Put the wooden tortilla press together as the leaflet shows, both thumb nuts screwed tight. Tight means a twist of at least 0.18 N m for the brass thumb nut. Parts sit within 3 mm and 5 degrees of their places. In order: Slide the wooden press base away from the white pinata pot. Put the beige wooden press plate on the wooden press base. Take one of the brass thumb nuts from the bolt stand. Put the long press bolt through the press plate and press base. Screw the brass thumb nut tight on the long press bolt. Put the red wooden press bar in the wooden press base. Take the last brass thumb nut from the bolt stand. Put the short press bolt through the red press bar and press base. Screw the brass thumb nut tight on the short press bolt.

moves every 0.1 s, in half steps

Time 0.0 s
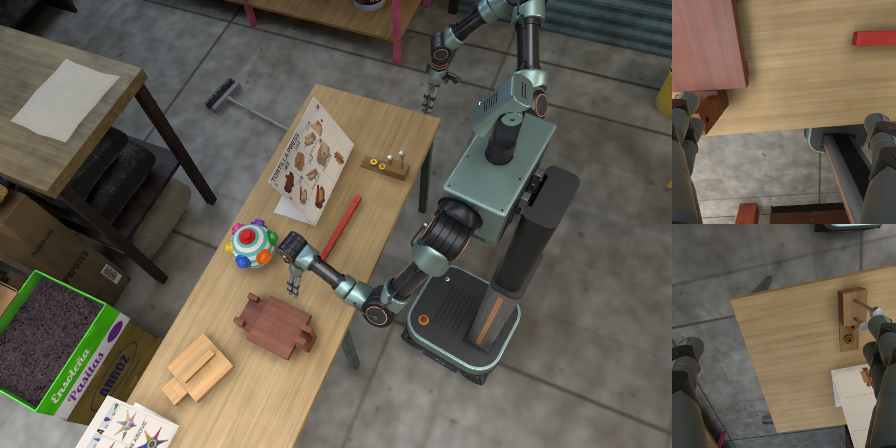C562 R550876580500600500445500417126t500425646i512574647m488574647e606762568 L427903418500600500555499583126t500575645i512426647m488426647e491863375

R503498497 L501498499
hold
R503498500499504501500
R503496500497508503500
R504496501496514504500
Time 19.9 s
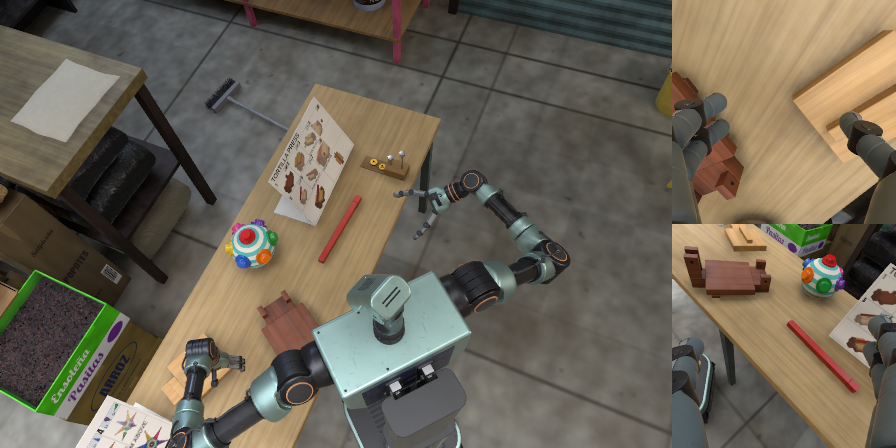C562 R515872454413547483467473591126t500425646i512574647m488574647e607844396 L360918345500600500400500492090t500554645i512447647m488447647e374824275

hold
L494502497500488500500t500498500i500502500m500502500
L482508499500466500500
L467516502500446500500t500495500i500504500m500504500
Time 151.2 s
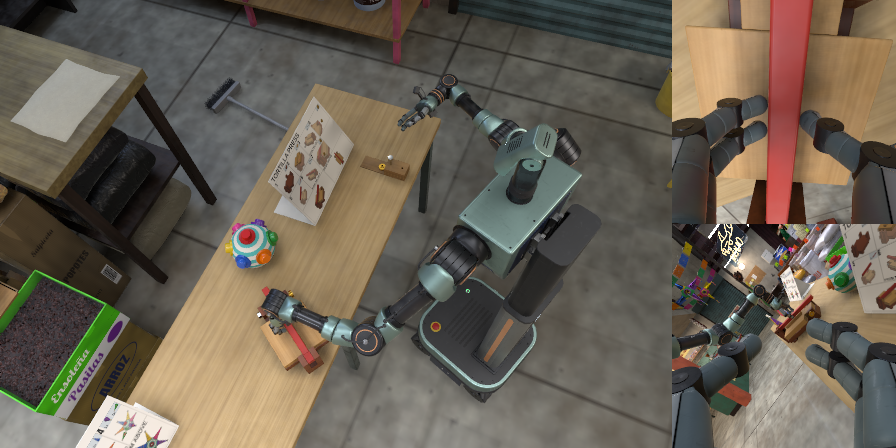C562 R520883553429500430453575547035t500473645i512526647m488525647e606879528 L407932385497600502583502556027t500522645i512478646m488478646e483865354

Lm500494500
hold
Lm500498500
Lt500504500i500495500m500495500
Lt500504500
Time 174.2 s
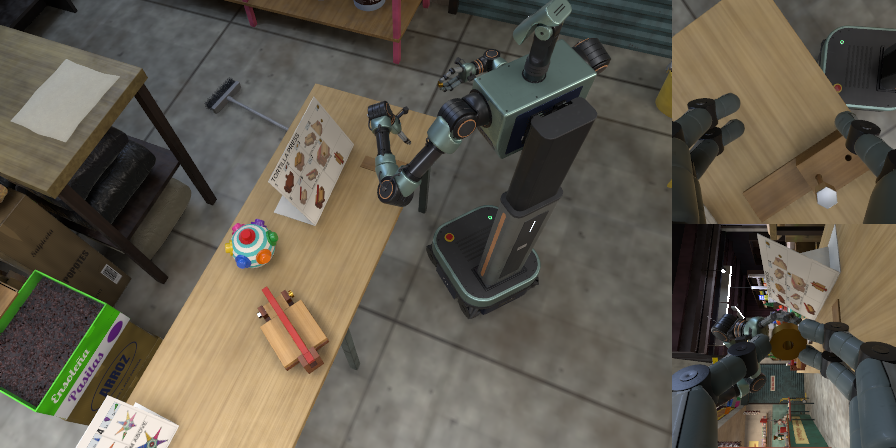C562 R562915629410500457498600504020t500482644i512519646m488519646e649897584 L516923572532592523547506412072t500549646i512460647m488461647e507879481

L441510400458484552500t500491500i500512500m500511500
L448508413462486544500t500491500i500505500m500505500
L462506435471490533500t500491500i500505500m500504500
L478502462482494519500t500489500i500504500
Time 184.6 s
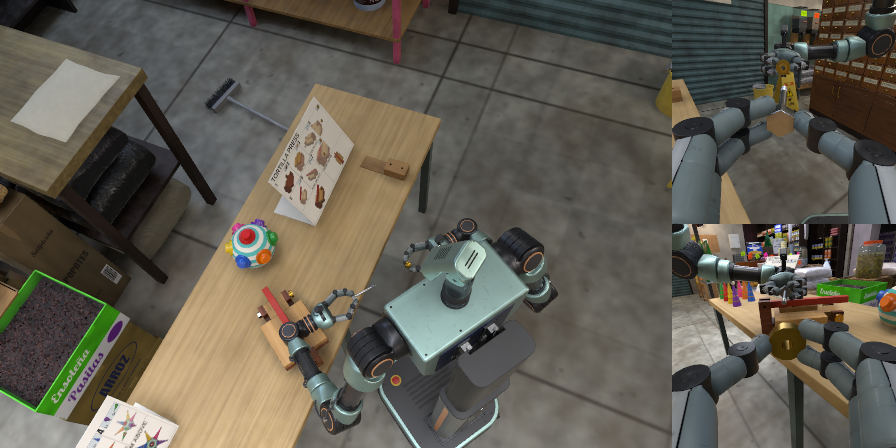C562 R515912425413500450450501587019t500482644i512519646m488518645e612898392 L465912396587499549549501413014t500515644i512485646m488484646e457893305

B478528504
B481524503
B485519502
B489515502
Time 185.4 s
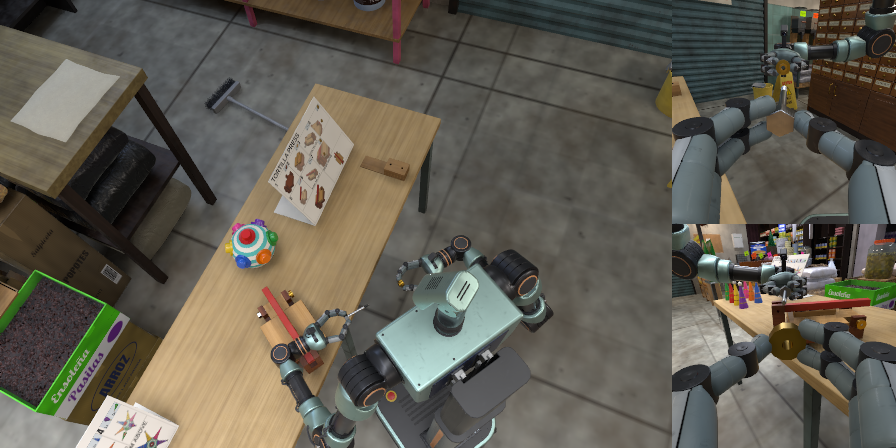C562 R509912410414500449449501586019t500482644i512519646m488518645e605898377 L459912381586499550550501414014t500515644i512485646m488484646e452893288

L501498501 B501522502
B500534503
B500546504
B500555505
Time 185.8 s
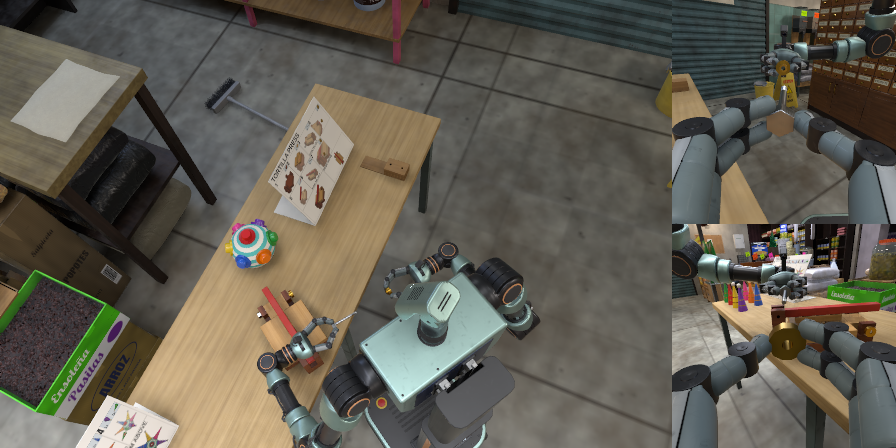C562 R495912402414500449449501586019t500482644i512519646m488518645e594898370 L446911373586500551551501414014t500515644i512485646m488484646e441893280

B500561505
B500566506
B501566506
B501568506
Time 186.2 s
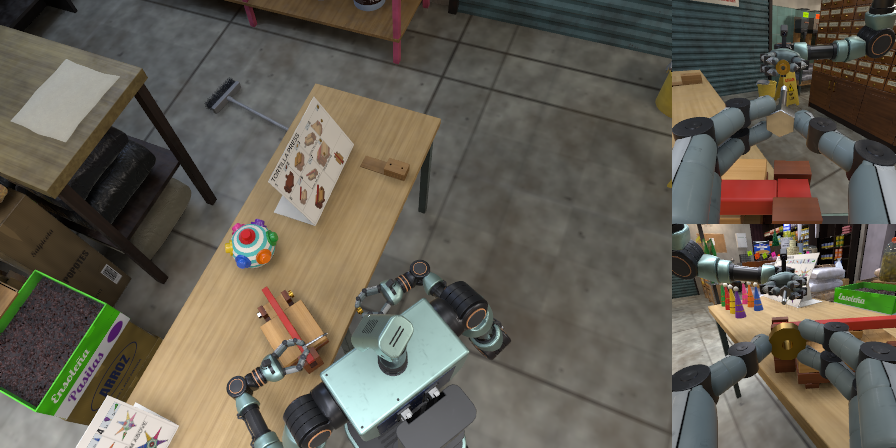C562 R471912386415500447447501585019t500482644i512519646m488518645e571898357 L422912356585500553553501415014t500515644i512485646m488484646e420893264

B501565506
R501498499 B500561506
B500554505
B500547504
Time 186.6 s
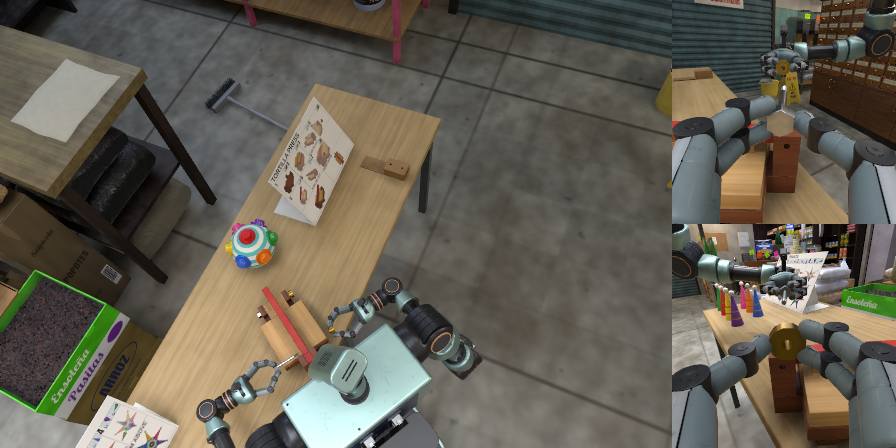C562 R450912372416500446446501584019t500482644i512519646m488518645e549898343 L402912342584499554554501416014t500515644i512485646m488484646e399893248

B500536503
B500525503
B500513501
hold
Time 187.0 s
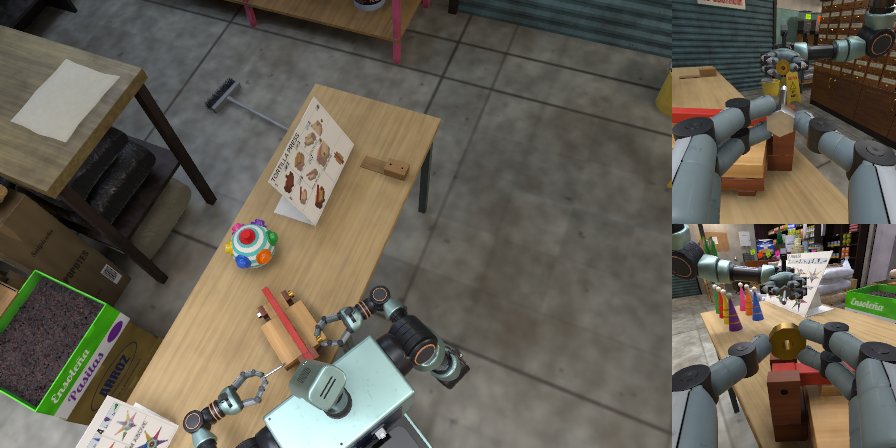C562 R440912365416500445445501584019t500482644i512519646m488518645e539898337 L392912334584499554554501416014t500515644i512485646m488484646e390893240

Lt500477489i500519492m500522490
Ri500479491m500484494
hold
hold
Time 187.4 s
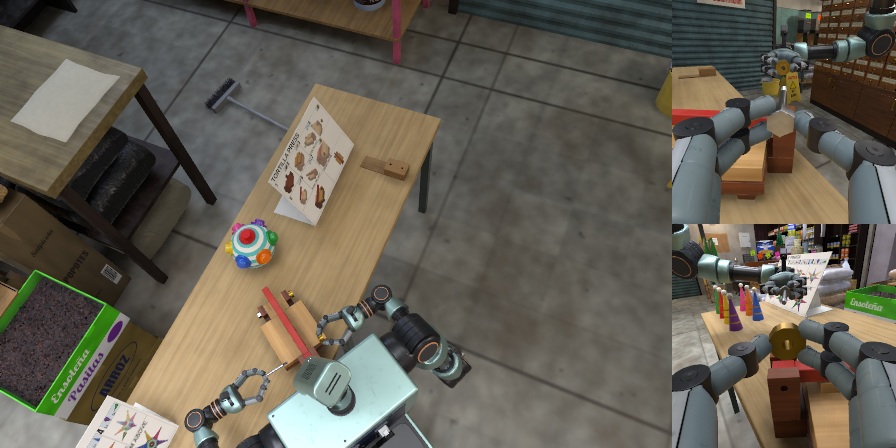C562 R441912366416500445445501584019t500482644i512519646m488518645e539898337 L393912335584500554554501416014t500515644i512485646m488484646e390893240

R498528493501502499500 L504530496501498499500
R501558493503504497500 L513562498501496499500
R503572491503506494500 L520578500
R503570491503506494500 L520576500500496500500
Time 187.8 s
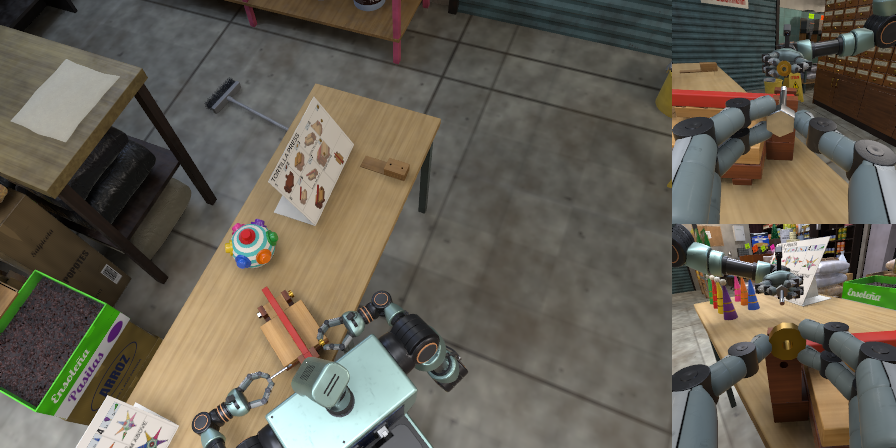C562 R441924365415503448448501585019t500482644i512519646m488518645e537898335 L395924335583498556556501417014t500515644i512485646m488484646e394896244

R500564492504504496500 L517564500
R496550490503502497500 L513544501
R491532489 L514524505
R489514489501502499500 L516510507500498500500
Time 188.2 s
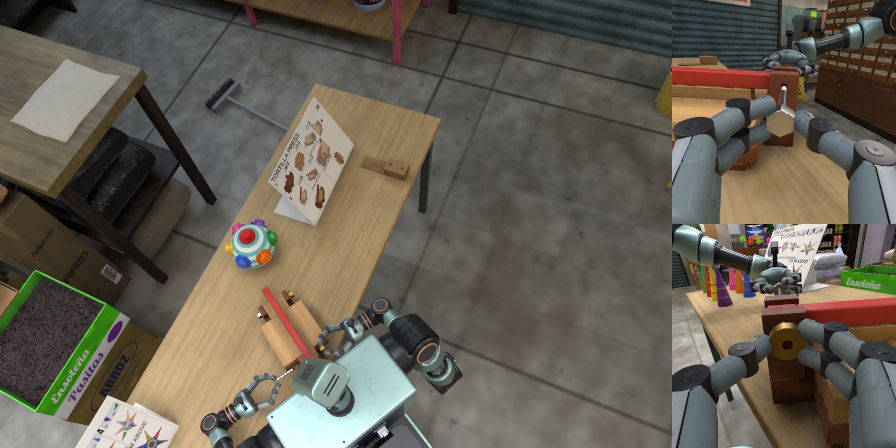C562 R439933363414505449449501586019t500482644i512519646m488518645e533899333 L398933336582498557557501418014t500515644i512485646m488484646e398898249

R493504493 L511502505
hold
R501498499
hold
hold
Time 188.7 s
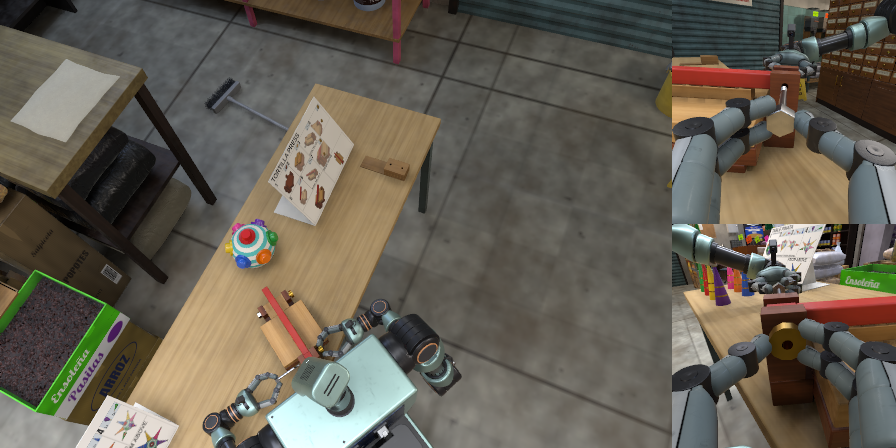C562 R439934362414506450450501587019t500482644i512519646m488518645e532900332 L399933336582498558558501418014t500515644i512485646m488484646e399898249

L504498499
L507498501
L510500504
L511500505
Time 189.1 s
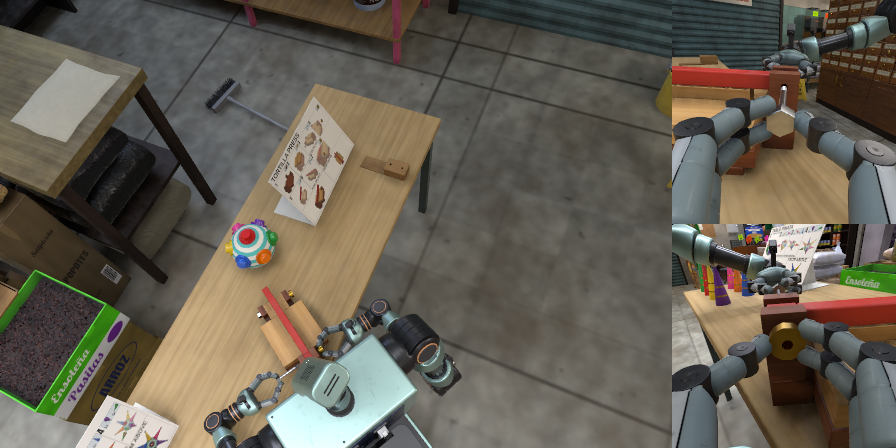C562 R439934362414506450450501587019t500482644i512519646m488518645e532900332 L400933337582498558558500418014t500515644i512485646m488484646e399899249

L511498505
L510498504
L506498503
hold
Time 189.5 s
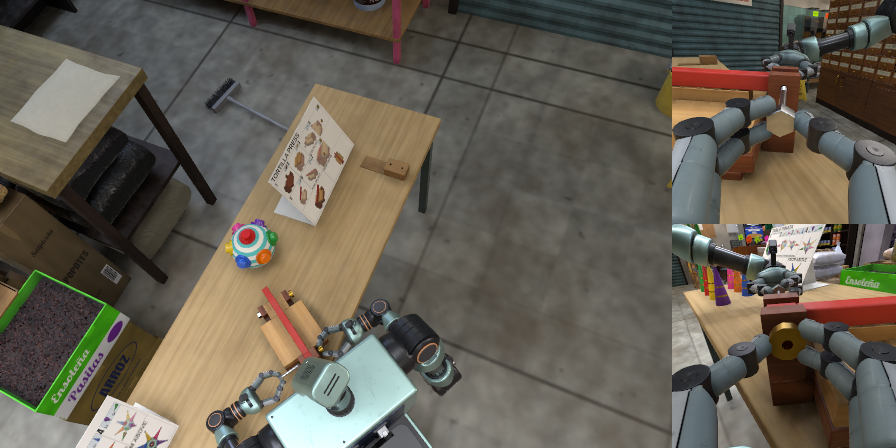C562 R439934362414506450450501587019t500482644i512519646m488518645e532900332 L402933338582498558558500418014t500515644i512485646m488484646e401899250

hold
hold
L510498504
L519498510503500503500
L517498508513500510500
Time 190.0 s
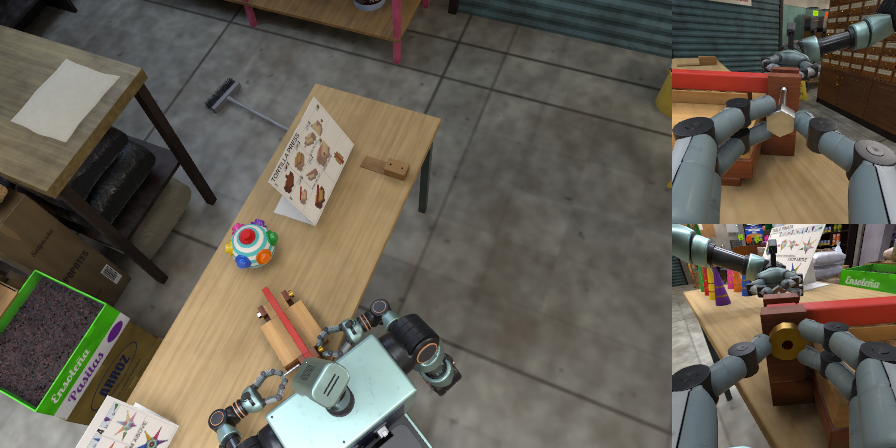C562 R439934362414506450450501587019t500482644i512519646m488518645e532900332 L404933339582498558558503418014t500515644i512485646m488484646e402899250

L511498505520500514500
L509498503504500504500
L507500504484500490500
L509498503486500489500
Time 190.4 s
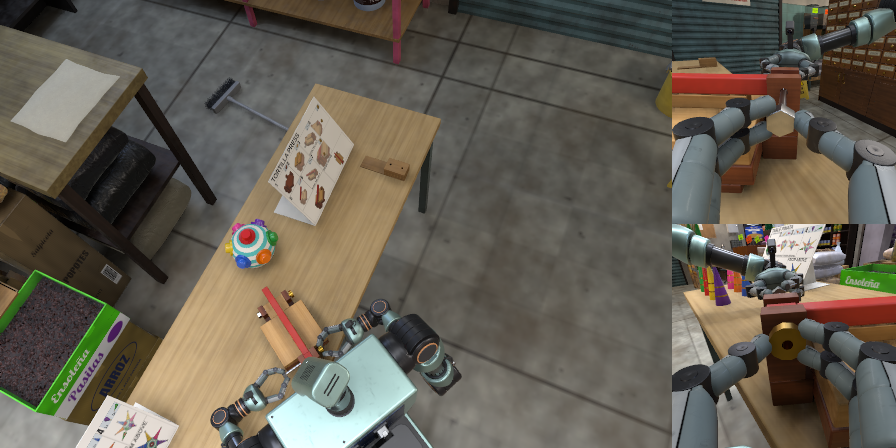C562 R439934362414506450450501587019t500482644i512519646m488518645e532900332 L405933340582499558558502418014t500515644i512485646m488484646e404900251

L509496503494500494500
hold
hold
hold
L510500504
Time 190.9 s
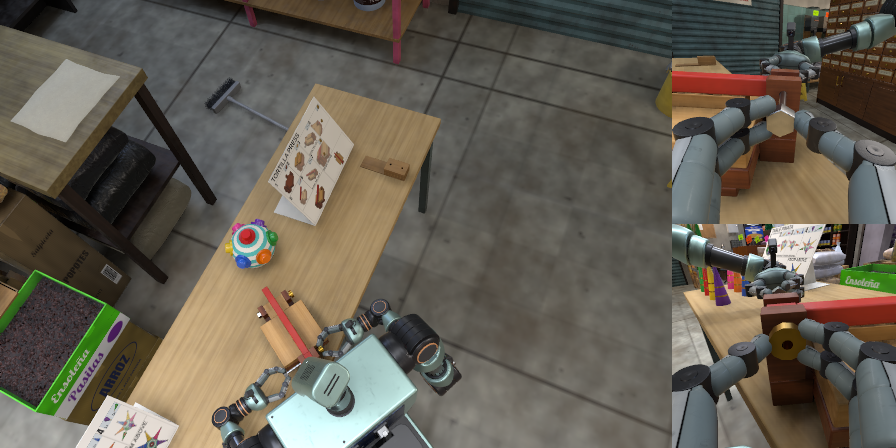C562 R439934362414506450450501587019t500482644i512519646m488518645e532900332 L406933341582498558558501418014t500515644i512485646m488484646e404900251

L516500510501500501500
L516500510513500510500
L511498505520500514500
L510498504506500503500
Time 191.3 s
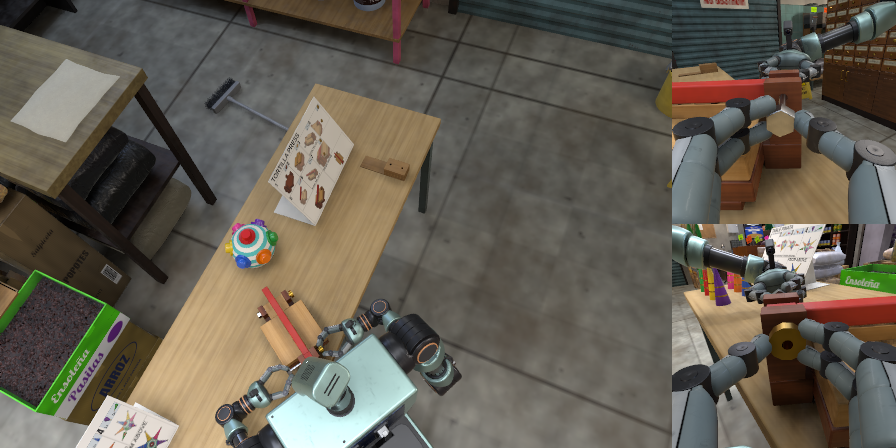C562 R439934362414506450450501587019t500482644i512519646m488518645e532900332 L409933343582498558557511419014t500515644i512486646m488484646e406900253

L509500503483500489500
L507498504471500481500
L507496504473500482500
L507498504493500496500
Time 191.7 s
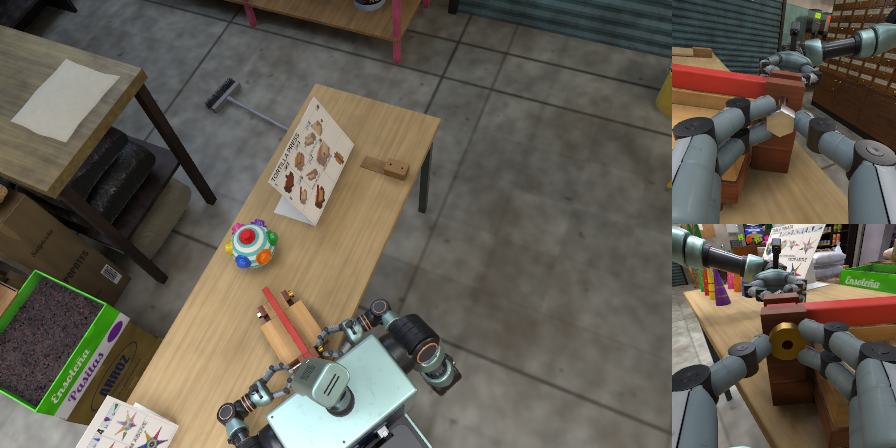C562 R439934362414506450450501587019t500482644i512519646m488518645e532900332 L410933344582499558557490419014t500515644i512486646m488484646e408901253

L509500503514500511500
L506500500517500511500
hold
L501498499
